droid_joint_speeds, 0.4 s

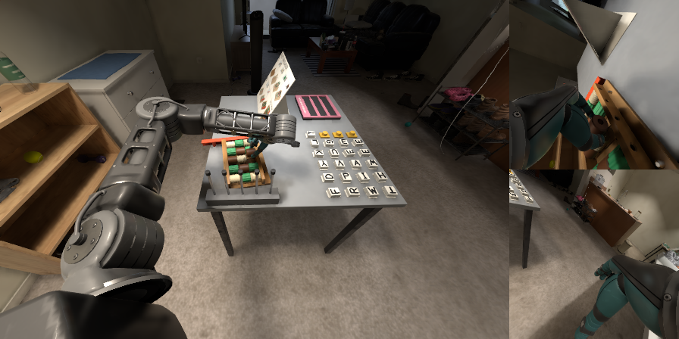R joints 22 115 -14 132 89 -52 43, 433 -365 162, 0 0 -100, 100 0 0, 96, tips 15 -12 123, 21 106 124, 4 106 125, -13 107 122. L joints 109 74 -115 103 58 -114 86, 427 546 69, -47 16 -87, -28 -96 -2, 18, tips 15 -23 124, 15 -68 125, 7 -44 63, -10 -43 55. Torso joints 224. Base. Head 63 49. Camera 195 70 556, 30 59 -75, 89 -45 0

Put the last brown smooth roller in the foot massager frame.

[0.00, 0.00, 0.00, 0.00, 0.00, 0.00, 0.00, 0.00, 0.000, 0.000, 0.000, 0.000, 0.000, 0.000, 0.000, 0.000, 0.000, 0.000, 0.000, 0.000, -0.05, -0.01, -0.01, -0.01, 0.00, 0.04, 0.04, 0.97, 0.000, 0.000, 0.000, 0.000, 0.000, 0.000, 0.000, 0.000, 0.000, 0.000, 0.000, 0.000, 0.000, 0.000, 0.000, 0.000, 0.00, 0.00]
